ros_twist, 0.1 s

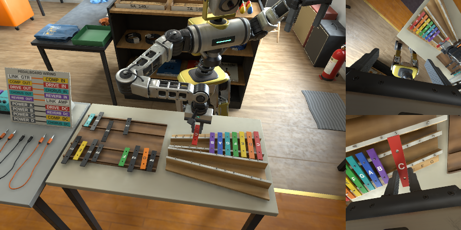R 361 -223 110, 0 0 -100, -53 -84 0, 21. L 385 122 537, 0 0 -100, 0 -100 0, 110. Base. Camera 944 -542 852, -67 24 -70, 34 94 0

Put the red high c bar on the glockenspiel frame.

right_twist: {linear: {x: 0.036, y: 0.104, z: -0.094}, angular: {x: -0.02, y: -0.01, z: 0.12}}
right_gripper: {position: 0.000}
left_twist: {linear: {x: 0.000, y: 0.000, z: 0.000}, angular: {x: 0.00, y: 0.00, z: 0.00}}
left_gripper: {position: 0.110}
cmd_vel: {linear: {x: 0.000, y: 0.000}, angular: {z: 0.00}}
